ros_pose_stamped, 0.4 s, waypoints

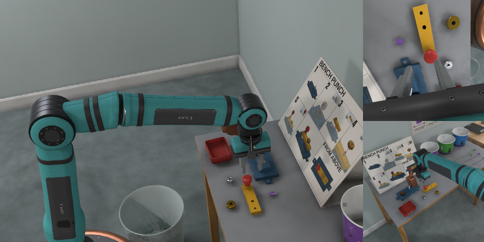R 631 254 93, 0 0 -100, -91 -41 0, 42. Camera 828 -880 1228, -26 73 -63, 96 25 -11
pose: {position: {x: 0.6314, y: 0.2543, z: 0.0933}, orientation: {x: 0.839, y: -0.544, z: 0.000, w: 0.000}}
gripper: {position: 0.0423}

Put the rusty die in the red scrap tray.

pose: {position: {x: 0.6251, y: 0.4000, z: 0.0821}, orientation: {x: 0.841, y: -0.540, z: 0.001, w: -0.001}}
